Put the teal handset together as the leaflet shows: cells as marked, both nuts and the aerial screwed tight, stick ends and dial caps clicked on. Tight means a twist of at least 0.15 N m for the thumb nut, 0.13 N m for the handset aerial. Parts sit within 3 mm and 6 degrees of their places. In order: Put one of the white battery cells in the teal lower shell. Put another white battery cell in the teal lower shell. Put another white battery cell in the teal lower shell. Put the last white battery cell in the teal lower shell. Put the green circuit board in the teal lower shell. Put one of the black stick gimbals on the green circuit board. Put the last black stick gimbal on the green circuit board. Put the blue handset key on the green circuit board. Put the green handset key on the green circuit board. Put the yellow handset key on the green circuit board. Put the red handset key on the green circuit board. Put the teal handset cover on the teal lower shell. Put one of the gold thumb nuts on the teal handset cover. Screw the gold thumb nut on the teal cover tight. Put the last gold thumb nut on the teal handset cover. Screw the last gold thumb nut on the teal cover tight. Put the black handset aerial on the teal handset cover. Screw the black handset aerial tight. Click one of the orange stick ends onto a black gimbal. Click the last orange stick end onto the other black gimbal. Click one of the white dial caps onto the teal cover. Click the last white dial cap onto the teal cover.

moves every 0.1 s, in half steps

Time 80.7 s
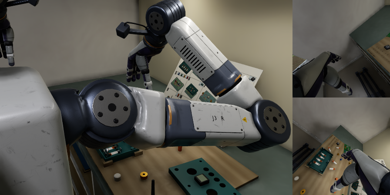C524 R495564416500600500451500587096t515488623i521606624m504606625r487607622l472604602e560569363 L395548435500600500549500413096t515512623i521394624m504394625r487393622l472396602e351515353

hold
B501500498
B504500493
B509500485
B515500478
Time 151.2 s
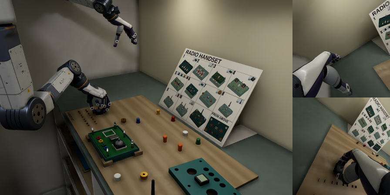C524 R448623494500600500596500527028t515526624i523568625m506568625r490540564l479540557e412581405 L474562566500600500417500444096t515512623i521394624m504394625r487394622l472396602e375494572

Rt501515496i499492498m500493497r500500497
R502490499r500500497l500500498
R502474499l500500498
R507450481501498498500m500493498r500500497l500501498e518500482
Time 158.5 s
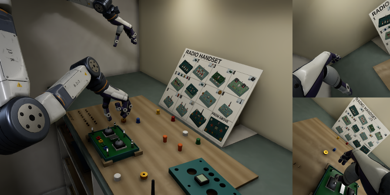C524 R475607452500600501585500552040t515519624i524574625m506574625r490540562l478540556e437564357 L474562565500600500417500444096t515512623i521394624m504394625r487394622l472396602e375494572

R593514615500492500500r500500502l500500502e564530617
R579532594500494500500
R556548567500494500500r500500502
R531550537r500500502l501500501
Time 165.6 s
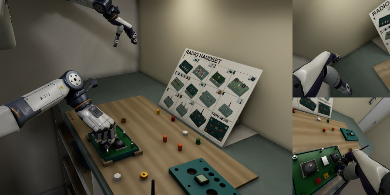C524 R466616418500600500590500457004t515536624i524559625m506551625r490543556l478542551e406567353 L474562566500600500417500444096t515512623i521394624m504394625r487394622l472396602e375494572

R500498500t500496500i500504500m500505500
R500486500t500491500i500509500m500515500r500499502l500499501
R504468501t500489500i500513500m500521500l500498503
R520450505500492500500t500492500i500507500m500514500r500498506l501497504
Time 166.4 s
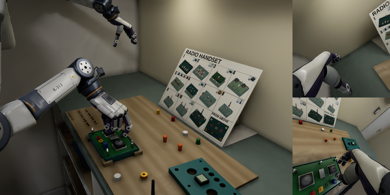C524 R479606420500600500596500473031t515524624i524569625m506570625r490541562l479540557e419565352 L474562566500600500417500444096t515512623i521394624m504394625r487394622l472396602e375494572

R651498528500444500500r500500502l500500502e614464491
R651498528502444499500r500500502e610460498
R652498530502442499500r500500502e605458506
R652500530502442499500e600458517
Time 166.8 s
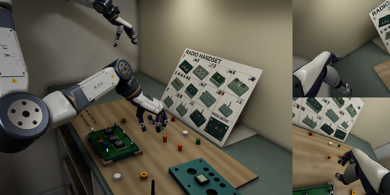C524 R507605426499600500600501510031t515524624i524569625m506570625r490541565l478539559e440558352 L475562566500600500417500444096t515512623i521394624m504394625r487394622l472396602e375494572

R652502530502444499500r500499501e598458530
R649510527502446499500e591466543
R640522525501448498500e585474557
R616540521501458498500
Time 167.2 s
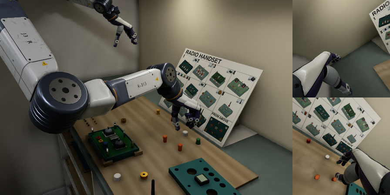C524 R535607431499600499589501545031t515524624i524569625m506570625r490540566l478540559e458552360 L474562566500600500417500444096t515512623i521394624m504394625r487394622l472396602e375494572

R582554516501470498500
R544554508501484498500
R518542503501492498500
R501524502
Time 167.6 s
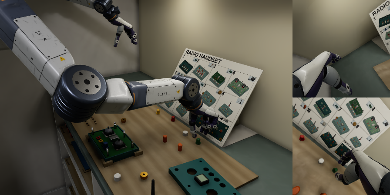C524 R547615433499600500583501556031t515524624i524569625m506570625r490540566l478540559e464552369 L475562566500600500417500444096t515512623i521394624m504394625r487394622l472396602e375494572

R498512501
hold
hold
hold
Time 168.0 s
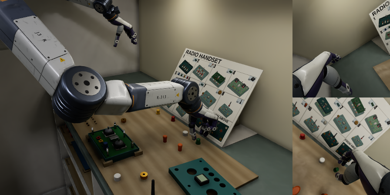C524 R546617433500600500582500557031t515524624i524569625m506570625r490540566l478540559e464553369 L475562566500600500417500444096t515512623i521394624m504394625r487394622l472396602e375494572

R500512500t500505500i500495500m500496500
R498524499
R498530499i500495500m500496500
R498524501t500504500i500495500m501496500
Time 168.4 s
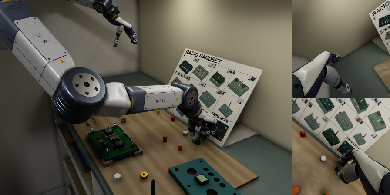C524 R546621433500600500582500557022t515528624i524565625m506566625r490540566l478540559e463554370 L474562566500600500417500444096t515512623i521394624m504394625r487394622l472396602e375494572

Rt500504500i500495500m501496500
Ri500495500m500496500
Rt500504500i500495500m500496500
R499500498t500504500i500495500m500496500
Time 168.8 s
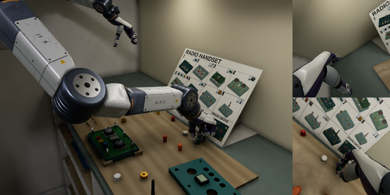C524 R546622434500600500582500557011t515533624i524558626m506560625r490540566l478540559e463554371 L474562566500600500417500444096t515512623i521394624m504394625r487394622l472396602e375494572

Rt500504500i500494500m500496500
Rt500504500i499494500m500496500
Rt500502499i499498499m499500500
Rt501506498i499498498m500499499r500500499l501500499
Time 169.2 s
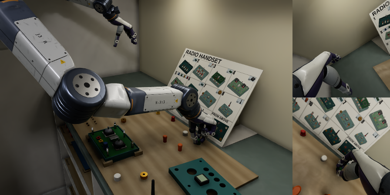C524 R546622433500600500582500557007t515534625i524554626m506558625r490540566l478540559e463554371 L474562566500600500417500444096t515512623i521394624m504394625r487394622l472396602e375494572

Rt502511496i499496498m500497498r500500497l501500497
R500494500t502512496i499495498m500495498
R500478500i498494498r500500497
R485454498t501510497r500500497l500500498
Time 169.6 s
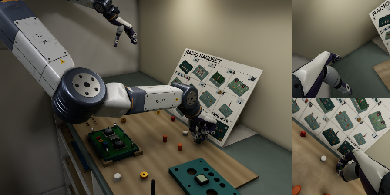C524 R546620433500600500582500557005t515537624i524555625m506558625r490540562l479540556e463554370 L475562566500600500417500444096t515512623i521394624m504394625r487394622l472396602e375494572

R460430497l500500498
R423424493i499494498r500500497l500501498
R390434487
R367458484m500494497r500501497l500501498
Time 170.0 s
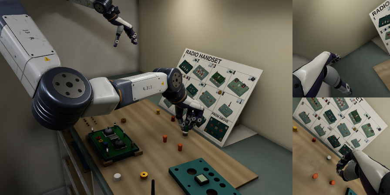C524 R534608432501600500582499557005t515537624i524554625m506559625r490540560l479540554e459550357 L475562566500600500417500444096t515512623i521394624m504394625r487394622l472396602e375494572

R354480483
R348494485
R348502485t500509497r500501499l500501498
R350502484
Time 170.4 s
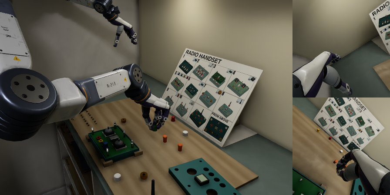C524 R507605429501600500582499557005t515537624i524554625m506558625r490541557l478541552e446546343 L474562566500600500417500444096t515512623i521394624m504394625r487394622l472396602e375494572

R350502484
R353502486i499496498r499501499
R356504484499500502500
R370512487
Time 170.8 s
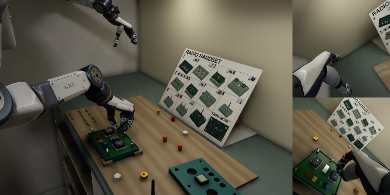C524 R475606425500600500582500557005t515537624i524554625m506558625r490542556l478542551e431544334 L474562566500600500417500444096t515512623i521394624m504394625r487394622l472396602e375494572

R397528490e425506484
R433536492e446508494
R465532495
R489520499
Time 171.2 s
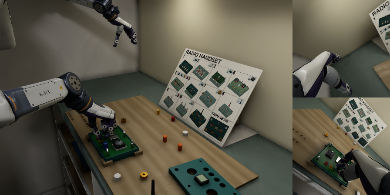C524 R463611424500600500582500557005t515537624i524554625m506558625r490542556l478542551e419546332 L474562566500600500417500444096t515512623i521394624m504394625r487394622l472396602e375494572

R498512501
R500508500
R500506500
hold
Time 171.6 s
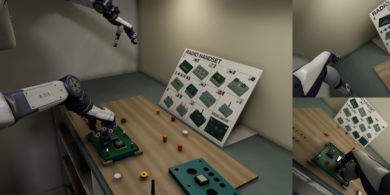C524 R463613424500600500582500557005t515537624i524554625m506558625r490542556l478542551e418546332 L474562566500600500417500444096t515512623i521394624m504394625r487394622l472396602e375494572

hold
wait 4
R498502501
R498504499
R498508499
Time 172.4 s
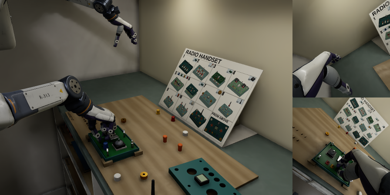C524 R463613424500600500582500557005t515537624i524554625m506558625r490542556l478542551e418547332 L474562566500600500417500444096t515512623i521394624m504394625r487394622l472396602e375494572

R499508498
R500508500
R500508500
R500510500
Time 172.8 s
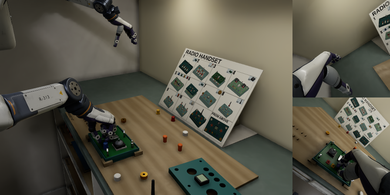C524 R463615424500600500582500557005t515537624i524554625m506558625r490542556l478542551e417547333 L474562566500600500417500444096t515512623i521394624m504394625r487394622l472396602e375494572

R500510500
R500508500
hold
hold
R500500500
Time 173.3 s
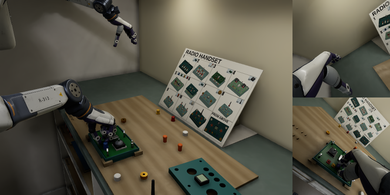C524 R463616424500600500582500557005t515536624i524553625m506558624r490542556l478542551e417548333 L474562566500600500417500444096t515512623i521394624m504394625r487394622l472396602e375494572

hold
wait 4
R500502500t500506498i499498499m500496498r500501500
Rt500501500i500499500m500499500r500501500
Rt500498500i500502500m500502500r500499500
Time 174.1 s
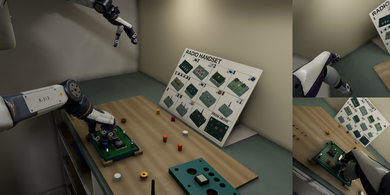C524 R463616424500600500582500557006t515536624i524554625m507558624r490542556l478542551e417548333 L474562566500600500417500444096t515512623i521394624m504394625r487394622l472396602e375494572

R500498500t500497500i500504500m500504500r500499500
R500484500t500494500i501509500m500507500r500499501l500500501
R503468503t500489500i501516500m500512500r500500503l500498504
R513460517t500492500i500512500m500507500r500499504l500499503
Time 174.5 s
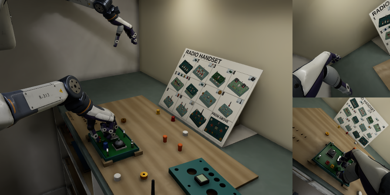C524 R463612424500600500582500557026t515527624i525566625m506568624r490541558l478541553e418547332 L474562566500600500417500444096t515512623i521394624m504394625r487394622l472396602e375494572

R529464537i499506500m500503500r500499507l501498505
R553478570m500500501l500500503
R573492598r500500504l500500503
R585498617r500500502l500500502
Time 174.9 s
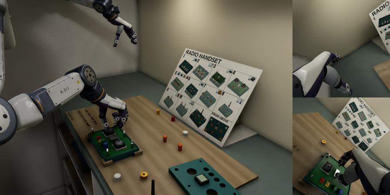C524 R471609435500600500582500557030t514524624i524569625m507570625r490540564l478540557e426556342 L474562565500600500417500444096t515512623i521394624m504394625r487394622l472396602e375494572

R592498626
R592498626r500500501
R594498627l501500501
R592498628
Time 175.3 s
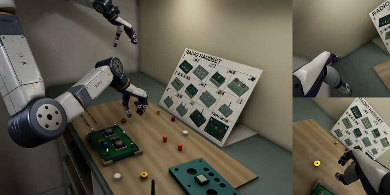C524 R491608462499600499582501557030t514524624i524569625m507570625r490540566l479540559e440568368 L474562566500600500417500444096t515512623i521394624m504394625r487394622l472396602e375494572

R591498624
R591502624501500498500l500499501e562500632
R589508618
R573524598
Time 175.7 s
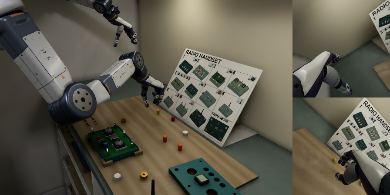C524 R506609482500600499582501557030t514524624i524569625m507570625r490540566l479539560e452569394 L475562566500600500417500444096t515512623i521394624m504394625r487394622l472396602e375494572

R554540572
R530544539
R513536517
R502522501
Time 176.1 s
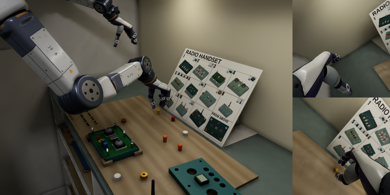C524 R513616493500600500582500557030t514524624i524569625m507570625r490540566l478539560e454568406 L475562566500600500417500444096t515512623i521394624m504394625r487394622l472396602e375494572

R501512498
hold
hold
hold
hold
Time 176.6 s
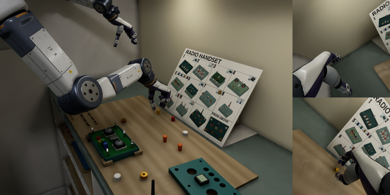C524 R514617493500600500582500557030t514524624i524569625m507570625r490540566l478539560e454568406 L475562566500600500417500444096t515512623i521394624m504394625r487394622l472396602e375494572

R499514498t501504501i500497501m500495500
R499526498
R500530500t500504500i500496500m500495500
R501522502t500505500i500494500m500494500
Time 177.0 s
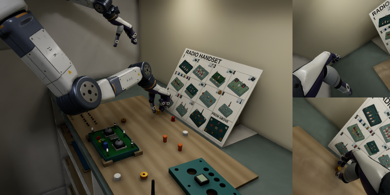C524 R514621492500600500582500557023t515528625i524566626m507565625r490540566l478539560e453569406 L474562566500600500417500444096t515512623i521394624m504394625r487394622l472396602e375494572

R501512502t500505500i500494500m500495500
Rt500504500i500495500m500494500
Rt500505500i500494500m500494500
Rt500505500i500494500m500494500
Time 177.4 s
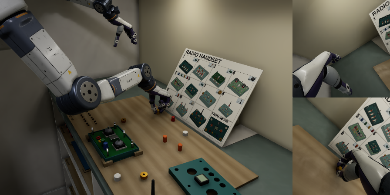C524 R514622493500600500582500557009t515534625i524558626m507557626r490540566l478539560e453569406 L474562566500600500417500444096t515512623i521394624m504394625r487394622l472396602e375494572

Rt500503500i500494500m500497500
Rt500500499i500493499m500500499
Rt500506498i499497499m500496498
Rt501511496i499497498m499494497r500500498l501501498
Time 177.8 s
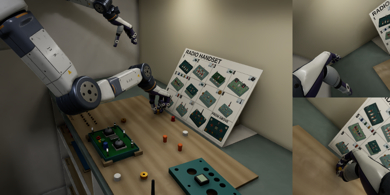C524 R514622493500600500582500557007t515533625i524554626m507556626r490540566l478539560e453569406 L474562566500600500417500444096t515512623i521394624m504394625r487394622l472396602e375494572

Rt501513497r500500497
Rt501511497l501500497
Rm500495498r500500497l501500497
R500492500i498495498r500500497
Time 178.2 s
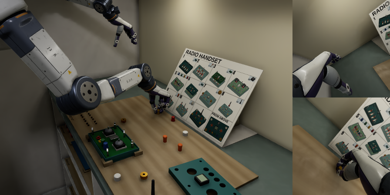C524 R514622493500600500582500557005t515536624i525556626m506556626r490540562l479539556e453569406 L474562566500600500417500444096t515512623i521394624m504394625r487394622l472396602e375494572

R499478498
R490454488r500500497l500500498
R474432468
R450426441
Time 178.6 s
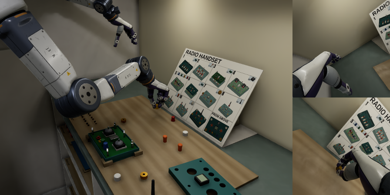C524 R512615490501600500582500557005t515536624i524556625m506556626r490540560l479540554e453569403 L475562566500600500417500444096t515512623i521394624m504394625r487394622l472396602e375494572

R430438414t501510497i499494498r500501498l500501498
R415460397t501511497m500494498e464504381
R408480389t501512496i498493498m500493497r500501498l500501498
R405494385r500501498
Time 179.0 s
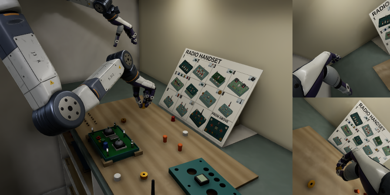C524 R495605470501600501582499557005t515536624i524556626m507556626r490541557l479541552e447570382 L474562566500600500417500444096t515512623i521394624m504394625r487394622l472396602e375494572

R405500384l500501499
R402502382r499501499
R403502384
R403504384
